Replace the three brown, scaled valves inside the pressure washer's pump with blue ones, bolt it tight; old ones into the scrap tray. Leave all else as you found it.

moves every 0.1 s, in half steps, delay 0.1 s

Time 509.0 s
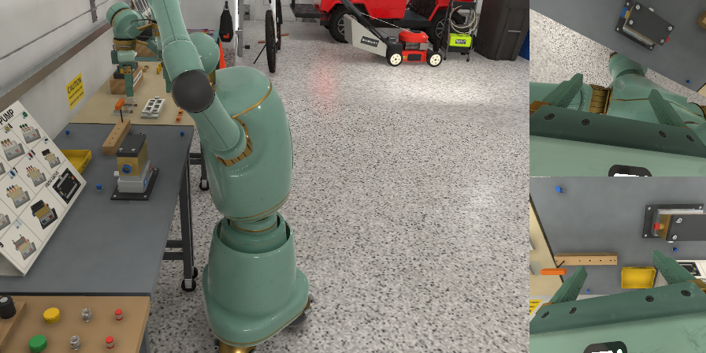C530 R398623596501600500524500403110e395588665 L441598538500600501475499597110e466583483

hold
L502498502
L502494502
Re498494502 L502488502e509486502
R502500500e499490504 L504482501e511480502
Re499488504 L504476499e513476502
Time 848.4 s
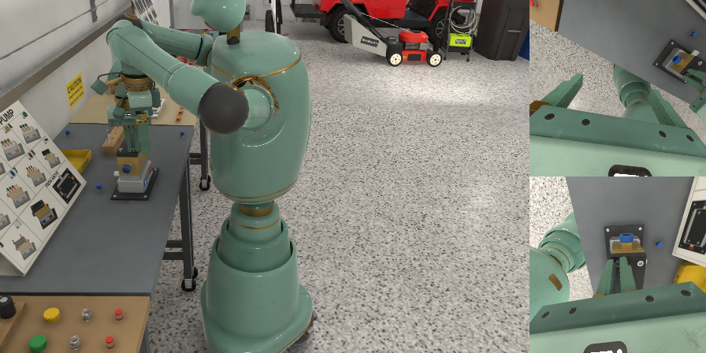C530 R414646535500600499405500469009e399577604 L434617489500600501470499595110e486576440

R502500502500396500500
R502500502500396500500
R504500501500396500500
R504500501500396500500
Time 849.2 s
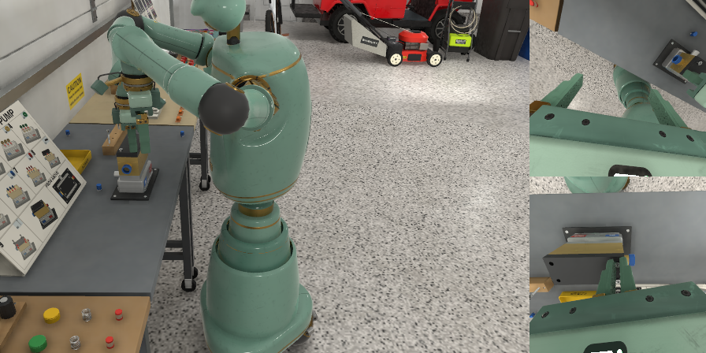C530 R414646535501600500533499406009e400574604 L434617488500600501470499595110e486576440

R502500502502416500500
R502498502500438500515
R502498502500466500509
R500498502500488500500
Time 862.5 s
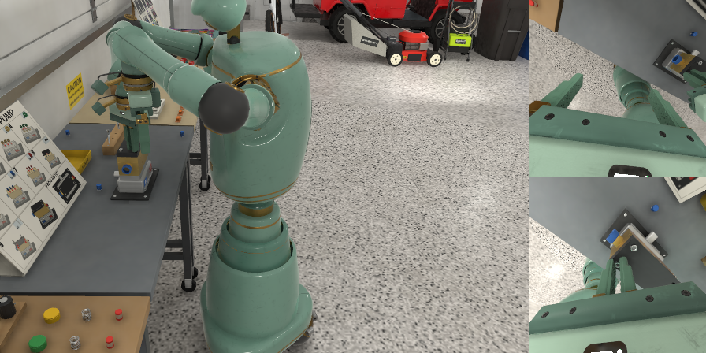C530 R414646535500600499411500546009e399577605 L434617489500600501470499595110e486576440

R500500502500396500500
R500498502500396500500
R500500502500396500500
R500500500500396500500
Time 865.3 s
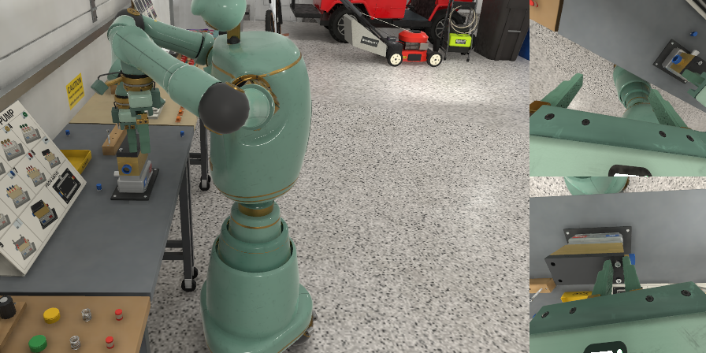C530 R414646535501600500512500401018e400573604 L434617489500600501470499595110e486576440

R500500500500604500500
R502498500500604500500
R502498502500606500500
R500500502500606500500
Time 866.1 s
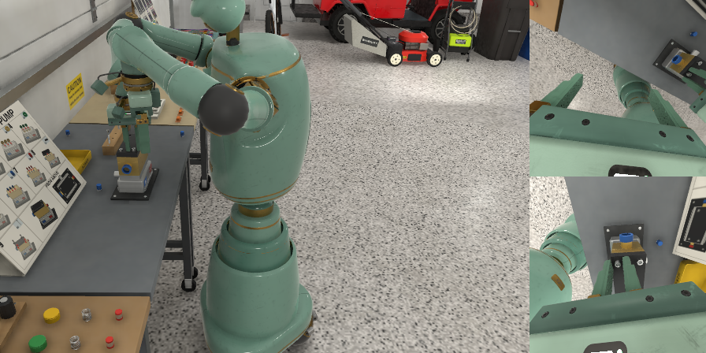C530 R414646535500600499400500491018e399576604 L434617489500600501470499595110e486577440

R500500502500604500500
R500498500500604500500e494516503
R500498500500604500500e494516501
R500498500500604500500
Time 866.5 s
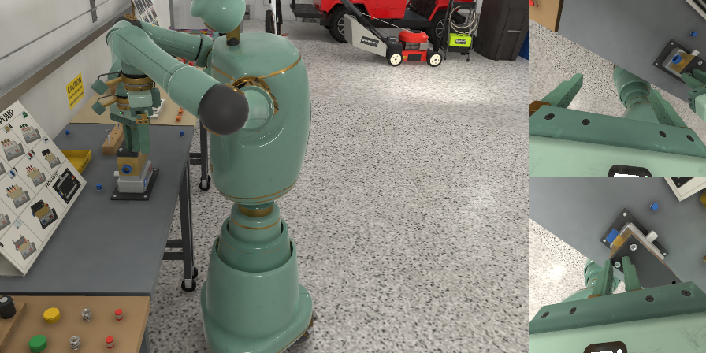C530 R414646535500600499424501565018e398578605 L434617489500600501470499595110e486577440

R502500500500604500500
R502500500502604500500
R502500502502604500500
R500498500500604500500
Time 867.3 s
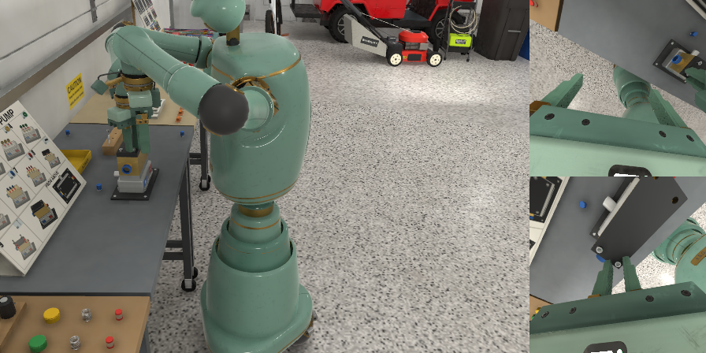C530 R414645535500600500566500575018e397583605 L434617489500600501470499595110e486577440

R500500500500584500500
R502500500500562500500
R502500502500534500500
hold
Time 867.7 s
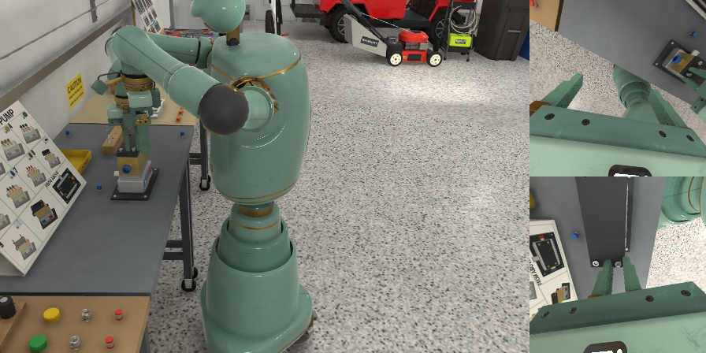C530 R414646535500600500598500520018e396586605 L434617489500600501470499595110e486577440

hold
R500498500500500500489
hold
R500498502
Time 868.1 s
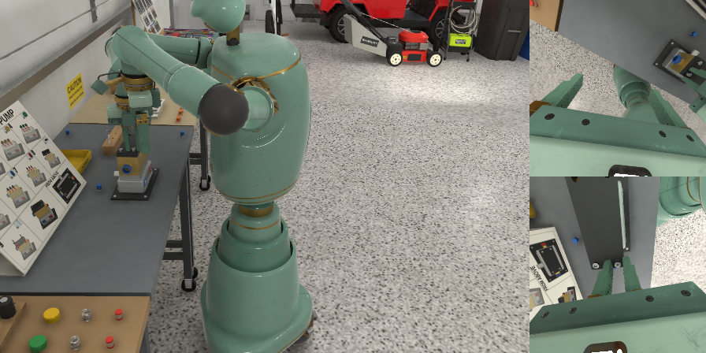C530 R414646535500600500599500515016e396586605 L434617489500600501470499595110e486577440

hold
R500498502500498500500
R500500502500480500500
R500500502500456500500
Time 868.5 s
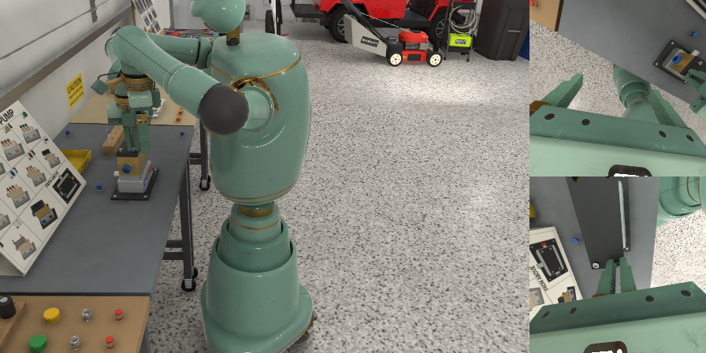C530 R414646535500600500598500518009e396586605 L434617488500600501470499595110e486577440

R500500502500430500500
R500500502500408500500
R502500502500398500500
R502500502500394502500
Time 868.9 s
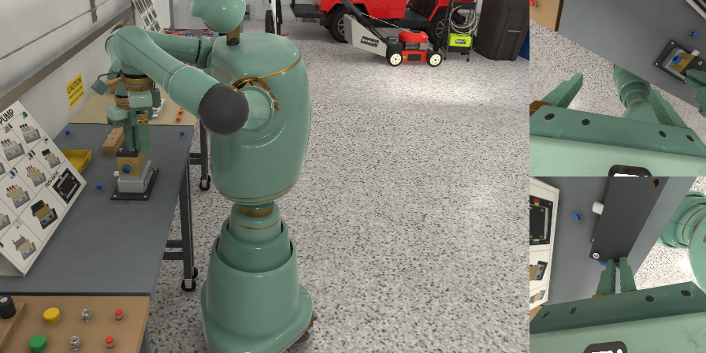C530 R414646535500600500572500569009e396584605 L434617489500600501470499595110e486577440

R502500502500394502500
R502500502500396500500
R500500502500396500500
R500500502500396500500
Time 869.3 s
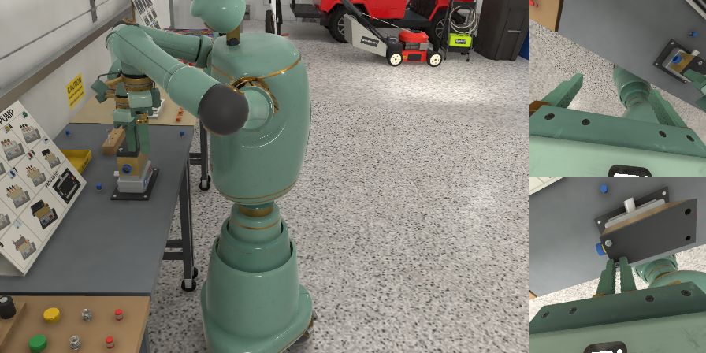C530 R414646535500600500501500600009e397581605 L434617489500600501470499595110e486577440

R500500502500396500500
R500500502500396502500
R500500502500396502500
R502500502500394500500
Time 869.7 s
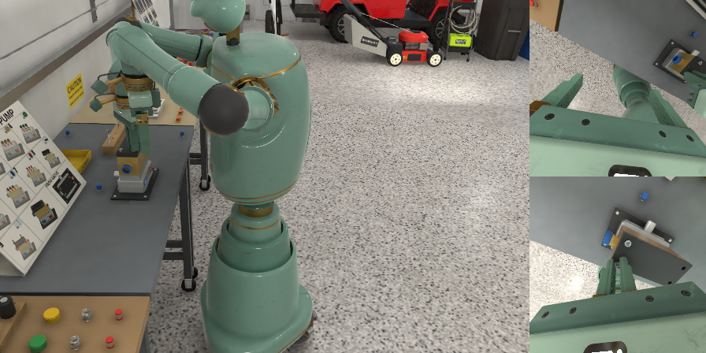C530 R414645535499600499429500571009e398578605 L434617489500600501470499595110e486577440

R502500502500394500500
R502500502500396500500
R502500502500396500500
R502500502500396500500
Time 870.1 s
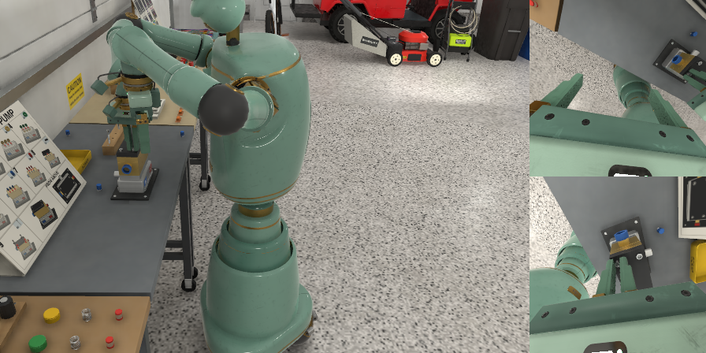C530 R414645535500600499400500498009e399576604 L434617489500600501470499595110e486577440

R502500502500396500500
R502500502500396500500
R502500502500396500500
R502500502500396500500
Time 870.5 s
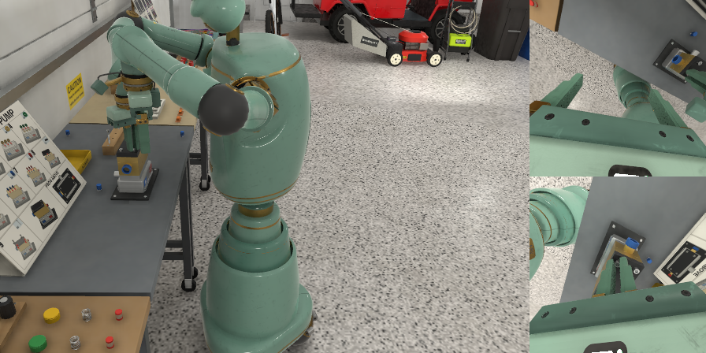C530 R414645535500600499431500427009e400575604 L434617489500600501470499595110e486577440

R502500502500396500500
R502500502500396500500
R502500502500394500500
R502500502500394500500
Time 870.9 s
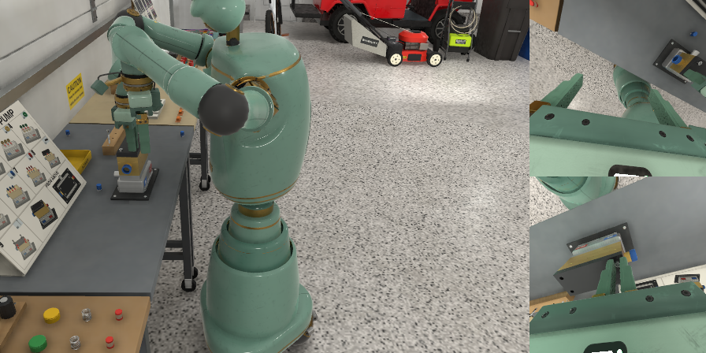C530 R414645535501600499504499400009e400574604 L434617489500600501470499595110e486577440

R502500502502396500500
R502500502502398500500
R502500502500416500500
R502500502500440500508
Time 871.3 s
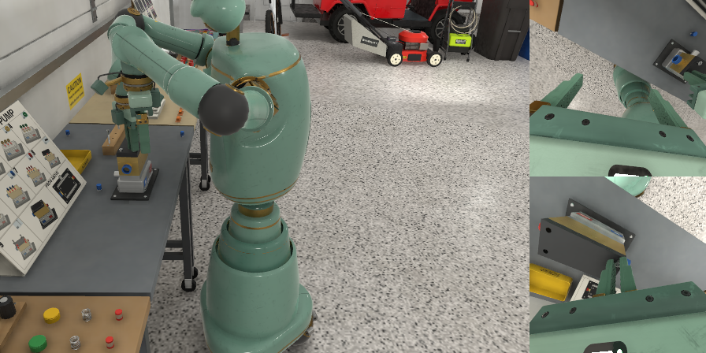C530 R414645535501600500573500431009e401573604 L434617489500600501470499595110e486577440

R502500502500466500500
hold
hold
R500498500500504500500
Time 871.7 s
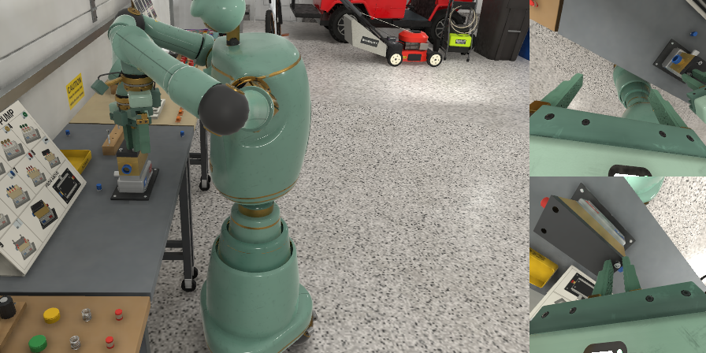C530 R414646535501600500586500449017e401573604 L434617489500600501470499595110e486577440

R500498500500520500500
R500498500500542500500
R502500500500570500500
R502500500500594500500
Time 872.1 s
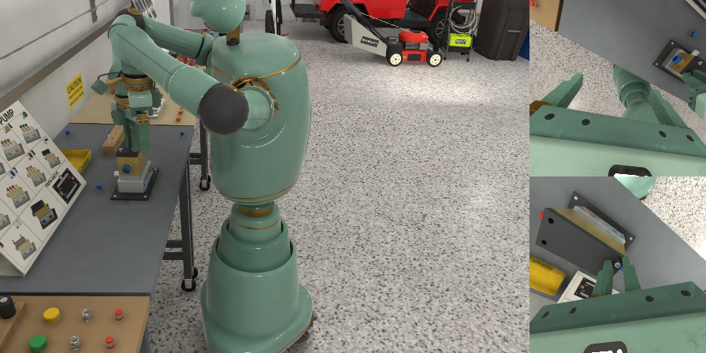C530 R414645535501600500572500430017e401573604 L434617489500600501470499595110e486577440

R500500502500602500500
R500498502500604500500
R500498502500604500500
R500500500500604500500
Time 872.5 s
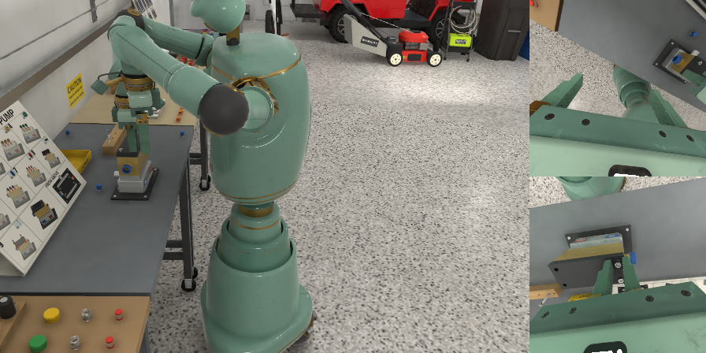C530 R414645535501600500502500400017e401573604 L434617489500600501470499595110e486577440

R500500500500604500500
R502498500500604500500
R502498500500606500500
R500500502500606500500
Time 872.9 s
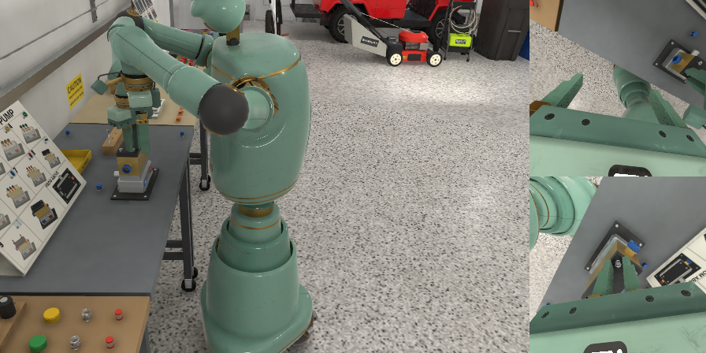C530 R414645535501600500430500428017e400574604 L434617489500600501470499595110e486577440

R500500502500604500500e493512505
R500500500500604500500
R502498500500604500500
R502500502500604500500
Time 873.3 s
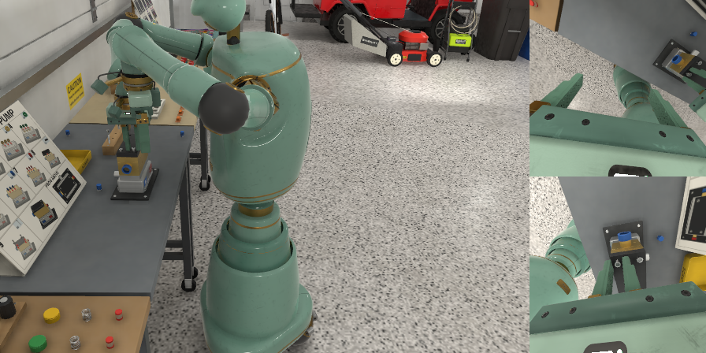C530 R414645535501600499400501501017e399576604 L434617489500600501470499595110e486576440

R500500500500604502500
R500500500500604500500
R502498500500604500500
R502498502500604500500
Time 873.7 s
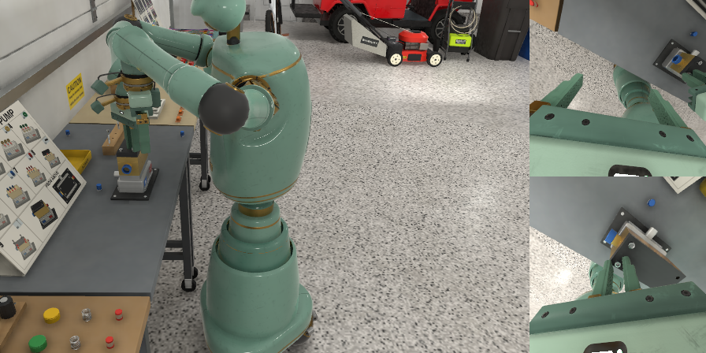C530 R414645535500600499430501572017e399578605 L434617489500600501470499595110e486576440

R502500502500604500500
R500500502500604500500
R500500500502604500500
R502500500502604500500
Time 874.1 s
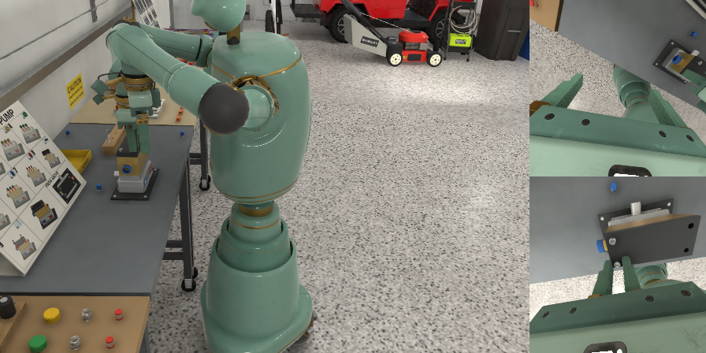C530 R414645535499600500503500600017e398580605 L434617489500600501470499595110e486576440

R502500500500604500500
R500498500500606500500
R500498500500604500500
R500500502500602500500e494522501
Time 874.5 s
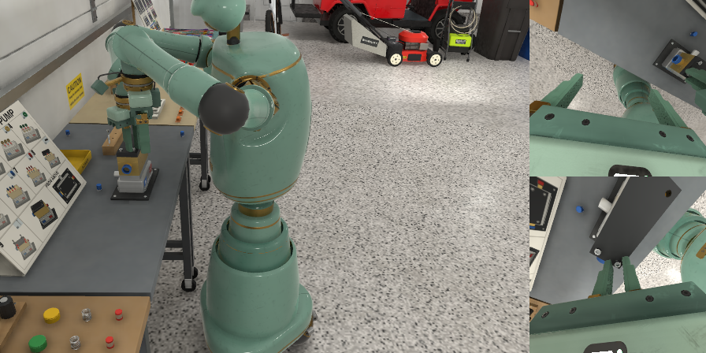C530 R414645535500600500574500568017e397582605 L434617489500600501470499595110e486576440

R500500502500584500500
R500498500500562500500
R500500500500534500500
hold
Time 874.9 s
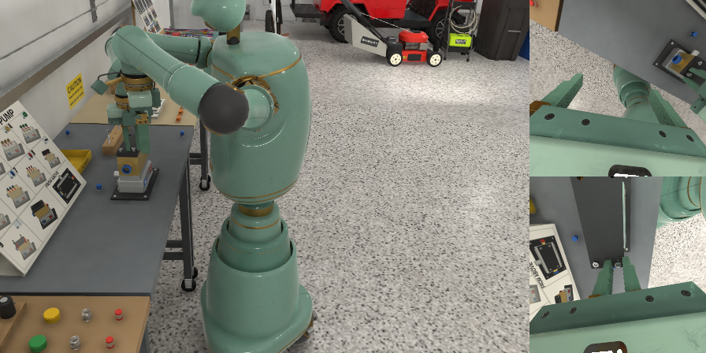C530 R414645535500600501598500517017e396586605 L434617489500600501470499595110e486576440

hold
R502498502500500500490
hold
hold
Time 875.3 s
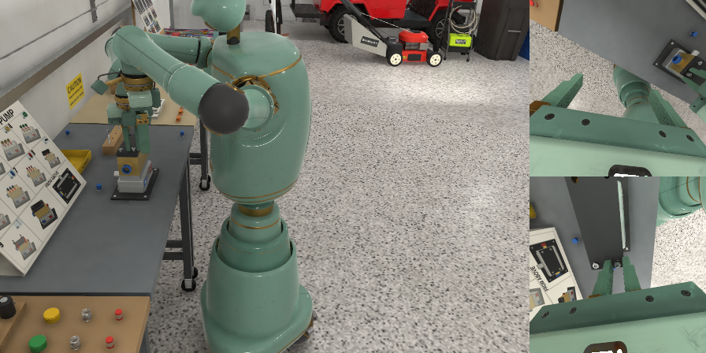C530 R414646535500600500599500515008e396586605 L434617489500600501470499595110e486576440

hold
R502498500500496500500
R502498502500480500500
R502498502500458500500
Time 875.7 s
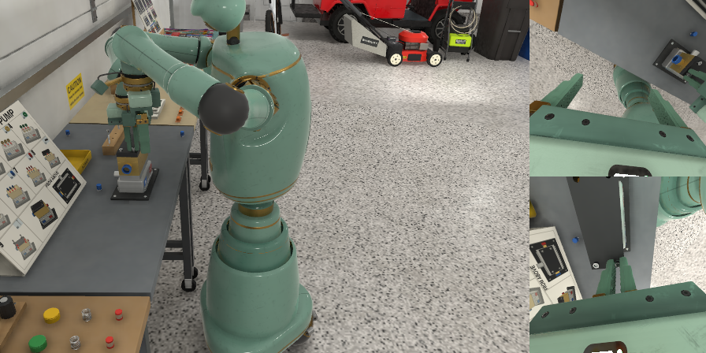C530 R414645535500600500598500518009e396586605 L434617489500600501470499595110e486576440

R502498502500430500500
R502498502500406500500
R502498502500396500500
R502498502500394500500
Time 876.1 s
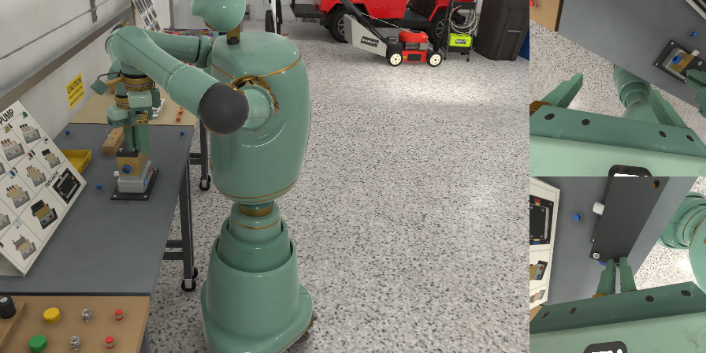C530 R414645535500600500572500569009e397584605 L434617489500600501470499595110e486576440

R502498502500394500500
R502498500500396500500
R502498500500396500500
R502498502500394502500
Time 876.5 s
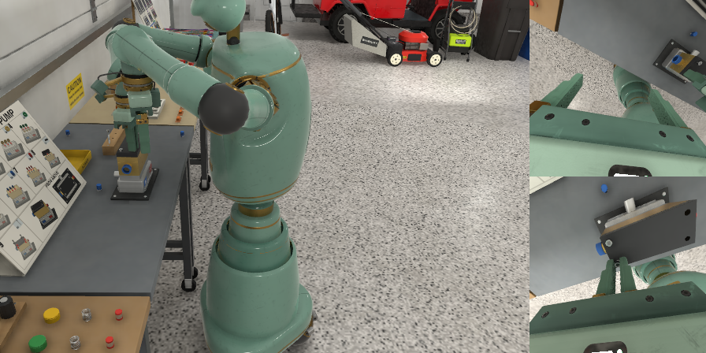C530 R414645535500600500500500600009e398581605 L434617489500600501470499595110e486576440

R502498500498394500500
R500498500500396500500
R500498502500396500500
R502500502500396500500
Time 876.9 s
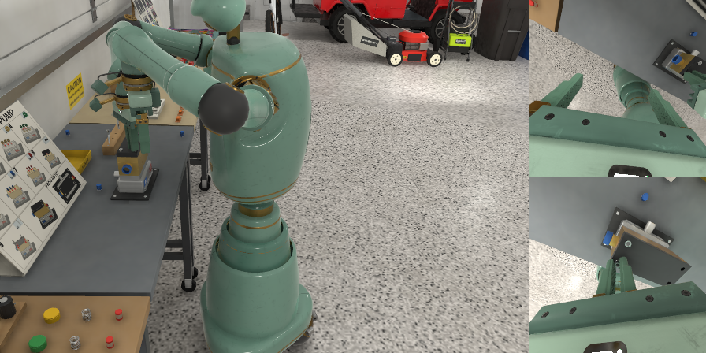C530 R414645535500600500428500569009e399578605 L434617489500600501470499595110e486576440

R500500502498396500500
R500498502498394500500
R500498502500394500500
R500500502500396500500
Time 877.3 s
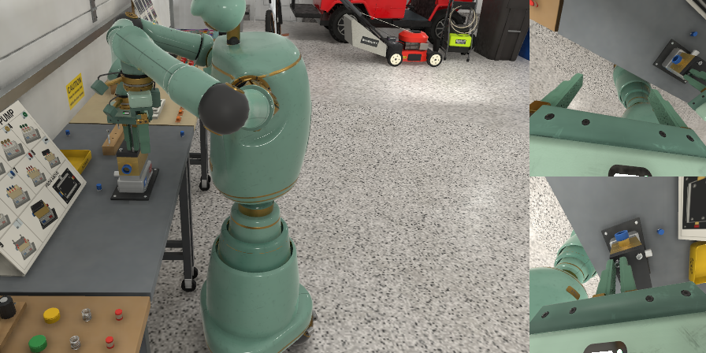C530 R414645535500600499400500496009e399576605 L434617489500600501470499595110e486576440

R500500502500396500500
R500498502500396500500
R500496502500414500500
R500498502500438500500
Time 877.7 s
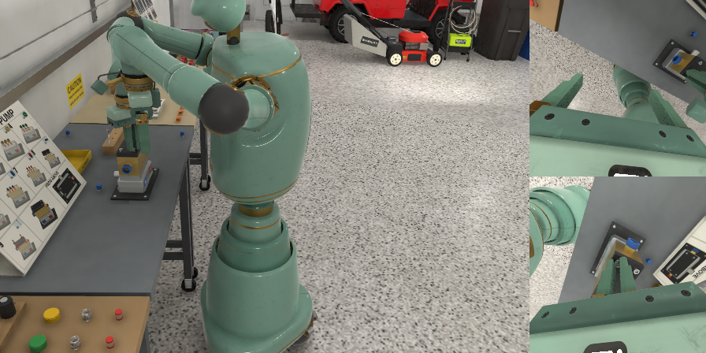C530 R414645535501600499431500427009e400575604 L434617488500600501470499595110e486576440

R500498502500466500500
hold
hold
hold
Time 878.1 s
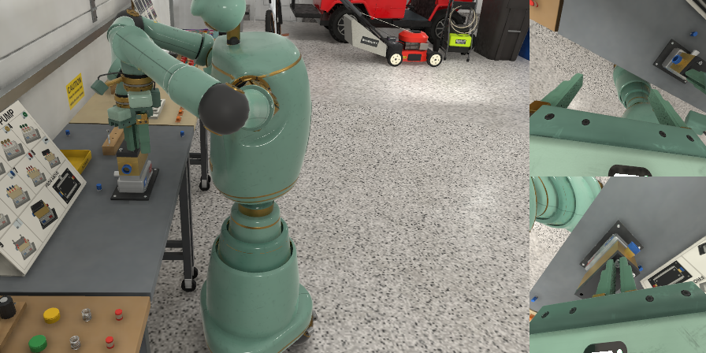C530 R414645535501600499449500414009e400574605 L434617488500600501470499595110e486576440

hold
R500498502
R500496502
hold
R502496500
hold
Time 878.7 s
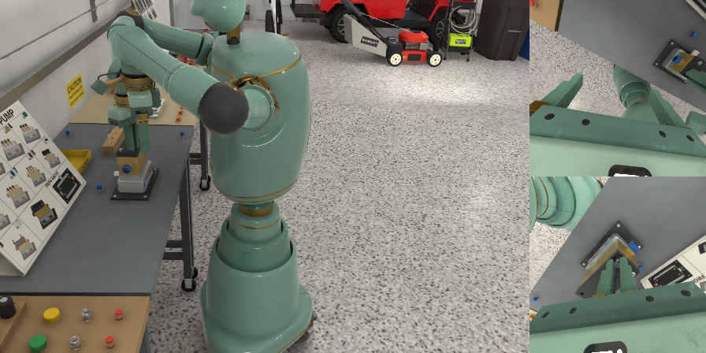C530 R414645535501600499448500414009e400574605 L434617489500600501470499595110e486576440

hold
hold
R500494502
R500488502
R500482502
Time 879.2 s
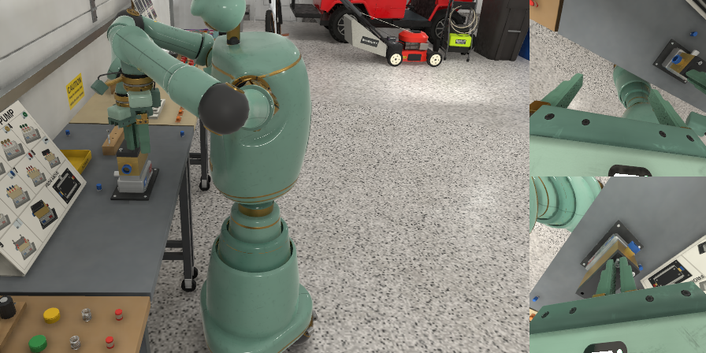C530 R414644535501600499448500414009e400573605 L434617489500600501470499595110e486576440

R500474500
R500466500
R502460500
R502456500
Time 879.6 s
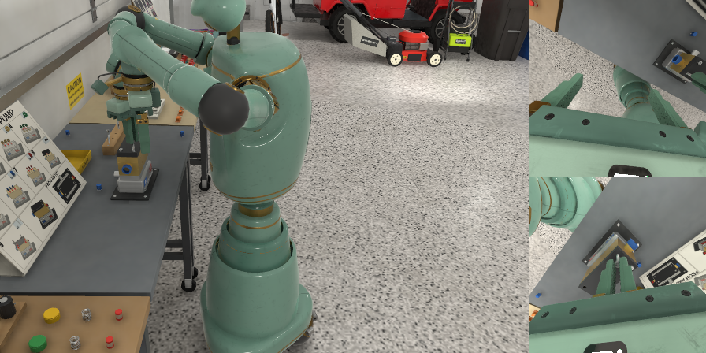C530 R414639535501600499448500414009e401571605 L434617489500600501470499595110e486576440

R502456500
R502456500
R502456500
R502460500
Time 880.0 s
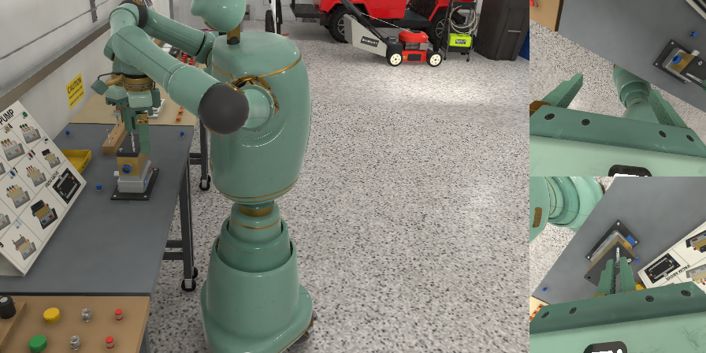C530 R414629535501600499448500414009e403565606 L434617489500600501470499595110e486576440

R500468500
R496482509500502500500
R492496520500506500500
R485502537500512500500
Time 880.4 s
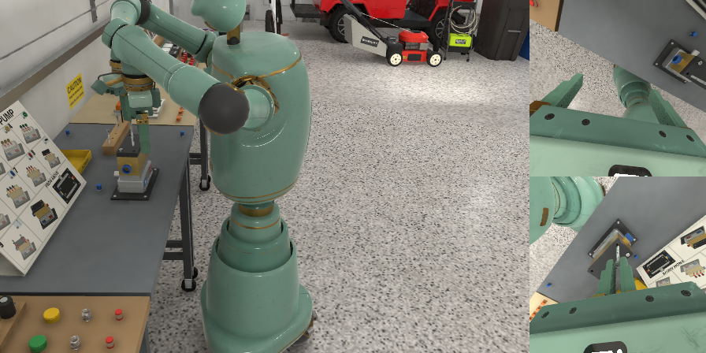C530 R414622535501600499448500415009e405562608 L434617488500600501470499595110e486576440

R479502553500516500500
R477500559500518500500
R475498560502520500500
R473498560502520500500
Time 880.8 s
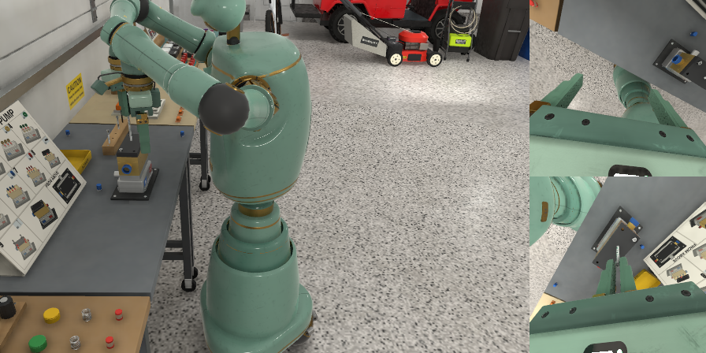C530 R409623546501600499439500421009e402562618 L434617489500600501470499595110e486576440

R473496560500518500500
R473496560500518500500
R471498560502520502500
R470498559502520502500
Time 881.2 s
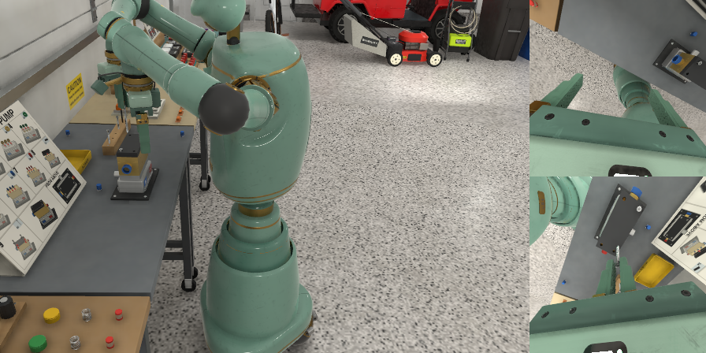C530 R403622559501600498428500431009e401562632 L434617489500600501470499595110e486576440

R470498559500520500500
R473498560500520500500
R473500560502518500500
R473502560502518500500
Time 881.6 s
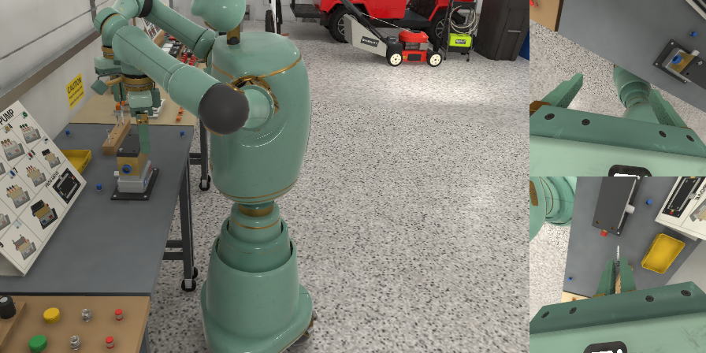C530 R397622572501600498418499443009e402563645 L434617489500600501470499595110e486576440

R472506558500518500500
R474512558500518500500
R474514558500518500500
R474518558502516502500
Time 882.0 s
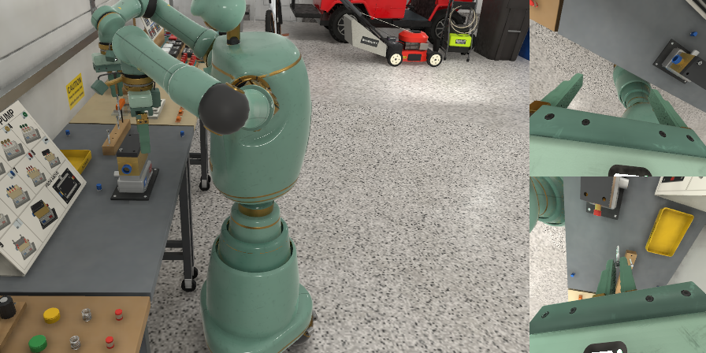C530 R390624585501600498411500455009e404566657 L434617489500600501470499595110e486576440

R474518558502516502500
R474516558500518500500
R474514558500518500500
R472516558500516500500
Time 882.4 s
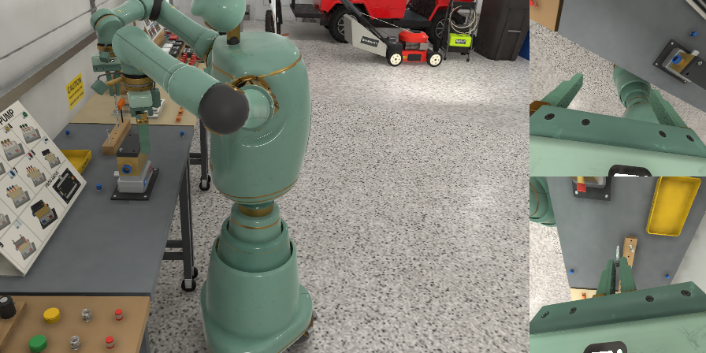C530 R385628598500600498406500467009e407570667 L434617489500600501470499595110e486576440

R472516558500516500500
R472514558502516500500
R472514558502518500500
R472514556500518502500
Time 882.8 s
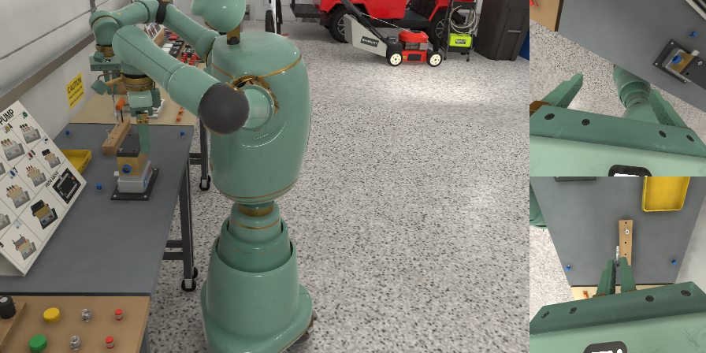C530 R378632611501600498402500479009e411574676 L434617489500600501470499595110e486576440

R476518553500516502500
R481530540500512500500
R488544525502510500500
R494552509502508502500
